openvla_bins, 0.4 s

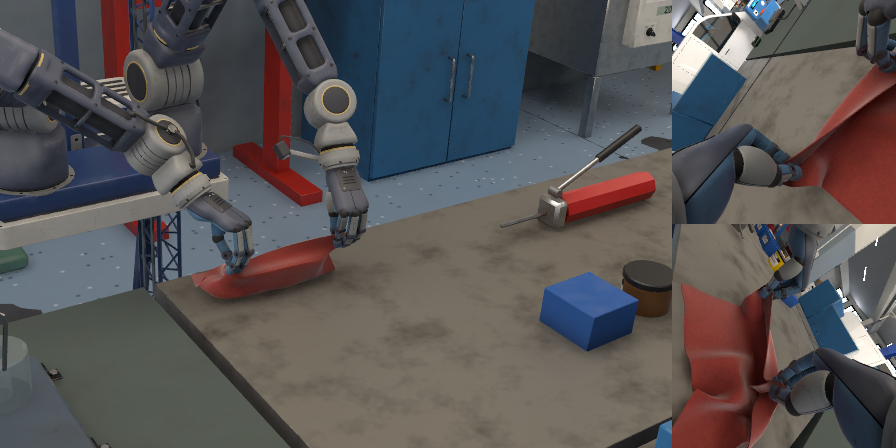R -156 61 1540, 7 95 30, 94 4 -35, 0, tips 14 37 102, 18 47 105, 3 46 105, -10 41 102. L 4 26 1602, -10 86 50, -42 -49 77, 0, tips 13 -33 106, 15 -41 105, 5 -41 106, -10 -38 102. Camera 1720, 5 -89 -45

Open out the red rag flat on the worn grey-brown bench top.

150 165 108 133 131 132 0 128 128 128 128 128 128 128 128 128 128 128 128 151 171 108 150 123 139 0 128 128 128 128 128 128 128 128 128 128 128 128
